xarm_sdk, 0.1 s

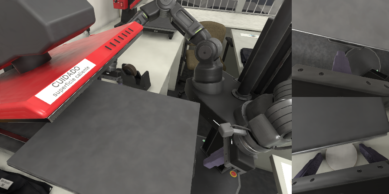R 540 -375 16, 26 27 -93, 72 -70 0, 110. L 373 197 119, 24 -24 -94, -71 -70 0, 0. Camera 668 317 599, -35 -67 -66, -90 44 3
right.set_servo_cartesian([540.3, -374.7, 16.1, -179.9, -22.0, 45.9])
right.set_gripper_position(850)
left.set_servo_cartesian([372.6, 197.1, 118.8, 179.8, -19.9, -45.3])
left.set_gripper_position(0)

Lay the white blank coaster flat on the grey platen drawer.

right.set_servo_cartesian([540.4, -375.2, 16.1, -180.0, -22.0, 45.9])
right.set_gripper_position(677)
left.set_gripper_position(8)
